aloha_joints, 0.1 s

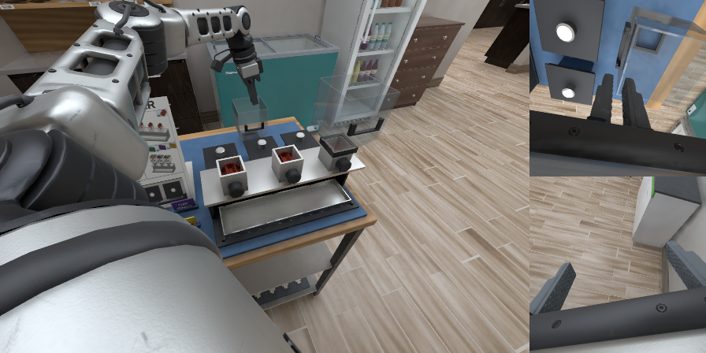R joints 124 76 -82 131 -114 102 -136, 414 -356 462, 77 -36 -53, -18 -92 36, 110. L joints 107 58 -119 47 114 -79 -43, 525 535 211, 16 -9 -98, 47 88 -1, 13. Torso joints 486. Base. Head 45 46. Camera 97 57 510, 49 49 -72, 71 -71 0
[1.866, 1.012, -2.070, 0.813, 1.986, -1.371, -0.753, 0.12, 2.169, 1.319, -1.425, 2.281, -1.986, 1.774, -2.380, 1.00, 0.486, 0.000, 0.000, 0.000, 0.785, 0.802]

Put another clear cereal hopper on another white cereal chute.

[1.825, 1.000, -2.062, 0.781, 1.989, -1.351, -0.770, 0.12, 2.170, 1.319, -1.425, 2.282, -1.986, 1.774, -2.380, 1.00, 0.486, 0.000, 0.000, 0.000, 0.785, 0.802]
